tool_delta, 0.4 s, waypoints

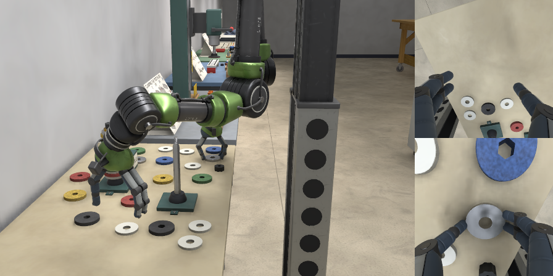R 13 615 1759, 1 100 0, 97 -1 25, 59, tips 0 -37 145, 12 39 146, -12 40 146. L -206 428 901, 0 100 0, -91 0 42, 103, tips 0 61 146, 12 -60 146, -12 -60 146. Base. Camera 631, 0 29 96, 100 1 0

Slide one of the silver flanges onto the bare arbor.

R500497467500500499485t500519496i500482497m500482497 L500500500500500500501t500501500i500500500m500500500 B500500500
